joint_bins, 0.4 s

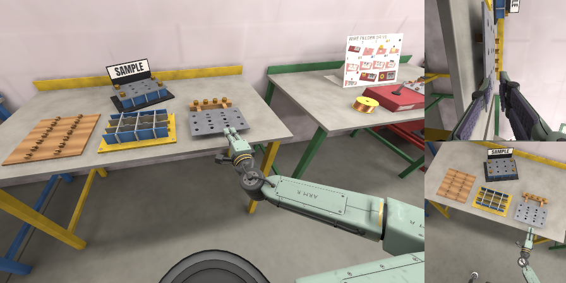R joints 87 103 -112 142 -27 -43 -151, 732 -50 897, 97 23 -11, 11 3 99, 15. Torso joints 587. Base. Camera 239 2 1321, 73 2 -68, 3 -100 0

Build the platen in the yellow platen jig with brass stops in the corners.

122 124 125 123 126 127 127 38 128 128 128 128
